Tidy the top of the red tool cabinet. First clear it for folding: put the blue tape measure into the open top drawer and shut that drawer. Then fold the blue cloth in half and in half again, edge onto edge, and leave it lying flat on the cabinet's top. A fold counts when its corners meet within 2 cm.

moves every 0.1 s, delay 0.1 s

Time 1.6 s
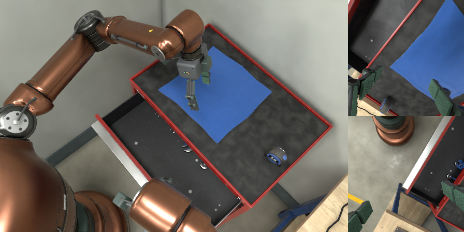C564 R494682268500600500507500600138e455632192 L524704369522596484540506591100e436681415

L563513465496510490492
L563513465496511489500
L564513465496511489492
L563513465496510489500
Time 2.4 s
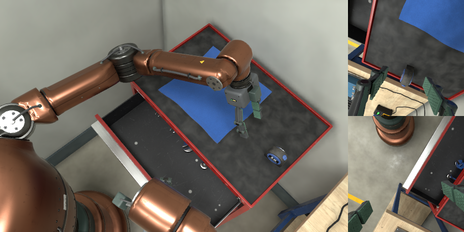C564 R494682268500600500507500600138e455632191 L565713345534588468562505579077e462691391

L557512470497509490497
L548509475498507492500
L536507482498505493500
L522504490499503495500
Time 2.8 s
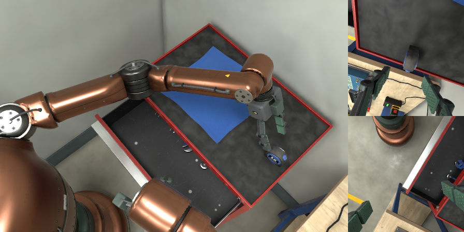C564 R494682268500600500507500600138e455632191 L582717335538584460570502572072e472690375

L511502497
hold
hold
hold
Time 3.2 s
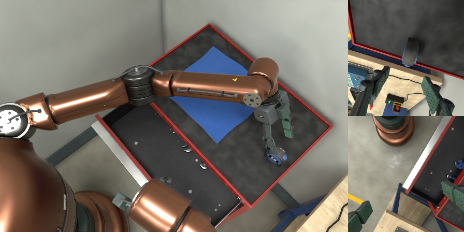C564 R494682268500600500507500600138e455632191 L586717333540582459571500570072e474689369

L500499501
hold
L500502500500500500495
L502511498
L504523496500499500491
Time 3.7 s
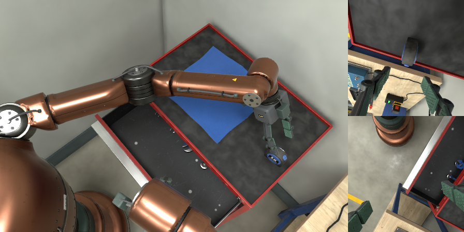C564 R494682268500600500507500600138e455632191 L586718334540582459571500570067e474689369

L506532494
L507536493500499500493
L507536492
L507536493500499499494e501514494
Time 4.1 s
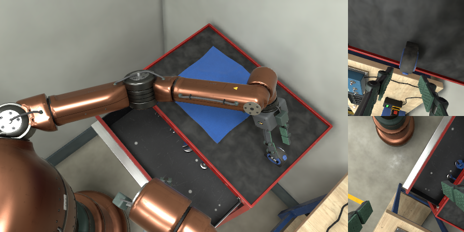C564 R494682268500600500507500600138e455632191 L588727332540582459571500571056e475693367

L506534494
L505530495
L503520497500499500500
hold
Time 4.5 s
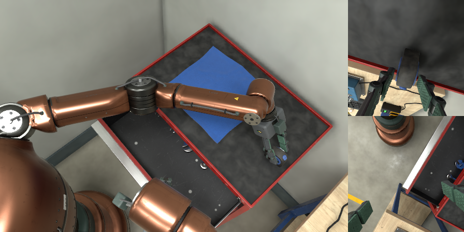C564 R494682268500600500507500600138e455632191 L590738330541582460570500571052e475697365

hold
L500500500500500500460
L500500500500500500460
L500500500500500500460
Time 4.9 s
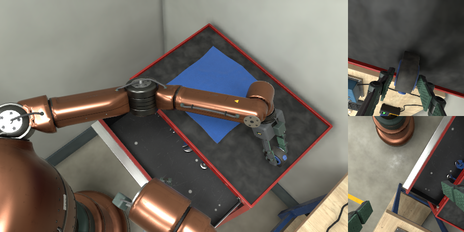C564 R494682268500600500507500600138e455632191 L591740330541582460570500572050e475698364

L500500499500500500460
L499500500500500500460
hold
hold
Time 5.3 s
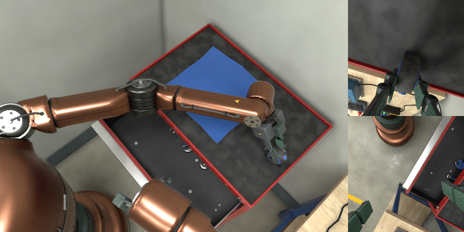C564 R494682268500600500507500600138e455632191 L591740329541582460570500572032e475698364

hold
hold
L500499500
hold
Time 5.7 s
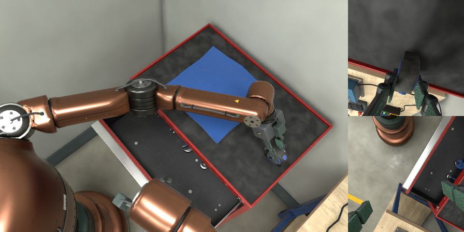C564 R494682268500600500507500600138e455632191 L591740330541582460570501572031e475698364

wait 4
L499498499
hold
hold
hold
L498483500
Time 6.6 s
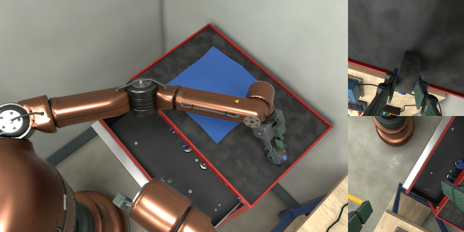C564 R494682268500600500507500600138e455632191 L591740329541582460570500572031e475698364

L494469499
L479460496
L461463493
L444475490
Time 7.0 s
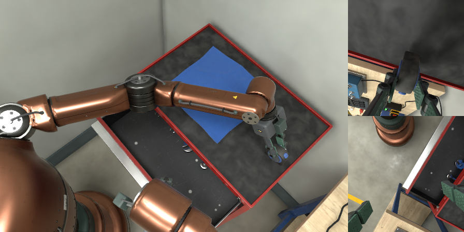C564 R494682268500600500507500600138e455632191 L588732329541582460570500572031e474696366

L433486489e465520559
L427494487
L425498486499502501500
L425499485
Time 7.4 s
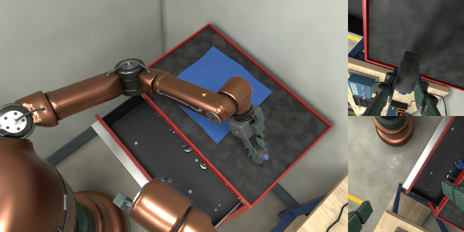C564 R494682268500600500507500600138e455632191 L567727325542582461569499572031e464703385

L425499486
L425499486
L425499486
L425500486
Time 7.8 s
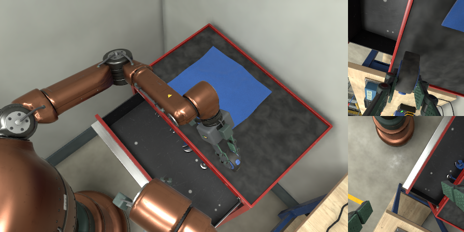C564 R494682268500600500507500600138e455632191 L547726322542581460570499572031e453707398

L426502486500502501500
L431511487
L437523488
L452537490
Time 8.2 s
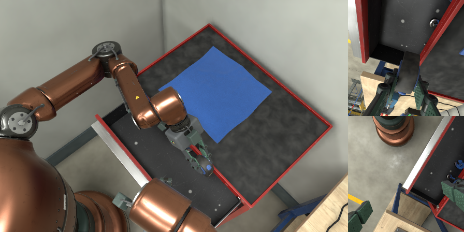C564 R494682268500600500507500600138e455632191 L521728317542582460571499571031e442708407

L466549493
L481556496
L491559498
L496560499
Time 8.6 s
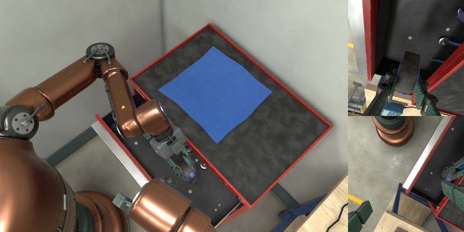C564 R494682268500600500507500600138e455632191 L510743315541582459571500570031e434715411

L498561500
L498561500
L499559500
L499551500
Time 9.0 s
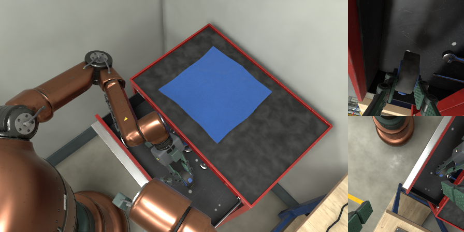C564 R494682268500600500507500600138e455632191 L510763315540582459571500570031e428725410

L499542500
L499532500
L499525500
L499516500
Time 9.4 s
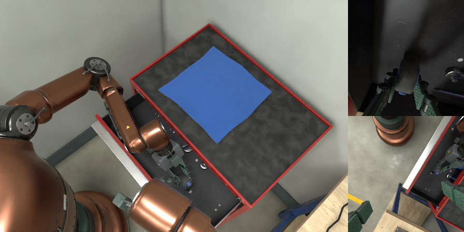C564 R494682268500600500507500600138e455632191 L510777315540582459571500570031e424733408

hold
hold
hold
hold
L500499499500500500517
